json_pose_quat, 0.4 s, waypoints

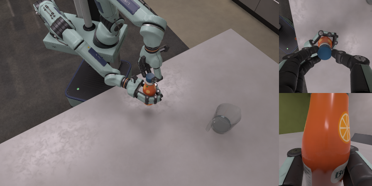R 474 619 141, 20 98 0, 98 -20 1, 0, tips 0 -11 173, 15 1 174, -15 1 174. L 463 565 283, 0 0 -100, 64 77 0, 29, tips 0 26 176, 15 -27 178, -15 -24 177. Camera 1088 688 1085, -54 -15 -83, -27 96 0
{"right": {"position": [0.474, 0.619, 0.141], "rotation": [0.444, -0.546, -0.448, -0.551], "gripper": 0.000, "thumb": [0.000, -0.011, 0.173], "index": [0.015, 0.001, 0.174], "middle": [-0.015, 0.001, 0.174]}, "left": {"position": [0.463, 0.565, 0.283], "rotation": [0.001, 0.341, 0.940, 0.001], "gripper": 0.029, "thumb": [0.000, 0.026, 0.176], "index": [0.015, -0.027, 0.178], "middle": [-0.015, -0.024, 0.177]}}

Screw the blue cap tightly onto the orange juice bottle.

{"right": {"position": [0.473, 0.618, 0.142], "rotation": [0.442, -0.549, -0.450, -0.549], "thumb": [0.000, 0.002, 0.167], "index": [0.015, -0.006, 0.171], "middle": [-0.015, -0.006, 0.171]}, "left": {"position": [0.464, 0.563, 0.283], "rotation": [0.003, 0.548, 0.837, 0.003], "gripper": 0.014, "thumb": [0.000, 0.004, 0.168], "index": [0.015, -0.007, 0.171], "middle": [-0.015, -0.008, 0.172]}}
